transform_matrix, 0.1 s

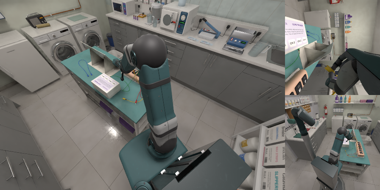R 687 -71 295, 53 -49 -69, 82 51 27, 0, tips 18 36 106, 18 56 108, 7 44 63. Base. Head -31 53. Camera 4 135 812, 52 -31 -80, -51 -86 0
matrix: -0.222 0.819 0.530 0.687 0.712 0.507 -0.486 -0.071 -0.667 0.270 -0.695 0.295; gripper: 0.000; thumb: 0.018 0.036 0.106; index: 0.018 0.056 0.108; middle: 0.007 0.044 0.063
base: 0.000 0.000 0.000
head: -0.537 0.926

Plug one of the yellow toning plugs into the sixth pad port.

matrix: -0.197 0.770 0.606 0.734 0.558 0.597 -0.577 -0.093 -0.806 0.225 -0.548 0.292; thumb: 0.019 0.043 0.102; index: 0.020 0.049 0.104
